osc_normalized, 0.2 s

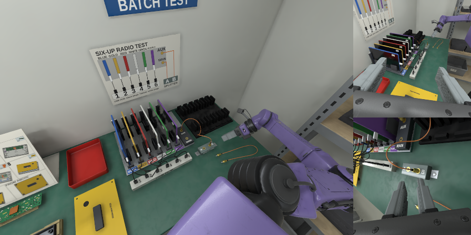R 261 -540 909, 48 56 -67, 16 -81 -56, 22. L 383 217 1186, 13 -95 -29, -98 -8 -18, 94. Base. Head -42 47. Camera 109 -54 1534, 51 -46 -73, -67 -74 0

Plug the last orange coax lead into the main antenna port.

[-0.026, 0.013, 0.004, 0.065, 0.296, -0.305, 0.53, 0.000, 0.000, 0.000, 0.000, 0.000, 0.000, -1.00, 0.000, 0.000, 0.000, 0.000, 0.000]
